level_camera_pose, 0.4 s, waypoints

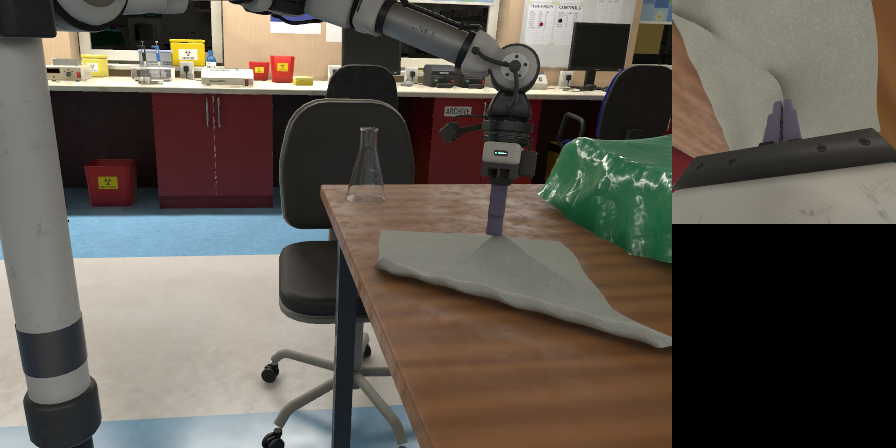R 239 251 790, -6 98 -17, 35 18 92, 2. Camera 305, 1 30 95, 100 -3 0
R560563448494598483535518592002

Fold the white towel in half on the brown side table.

R548563464503594465495535594000
